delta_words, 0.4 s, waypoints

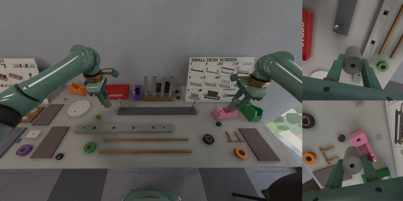R 441 386 345, 0 100 0, 11 0 99, 37. L -235 368 352, -1 100 -1, 8 -1 -100, 37. Base. Head 0 47. Camera 549, 0 73 68, 100 0 0

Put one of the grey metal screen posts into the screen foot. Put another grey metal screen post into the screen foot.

R left 111 up 23 away 37 ccw 4 close 10 L right 75 up 8 away 55 cw 4 close 10 B500500500
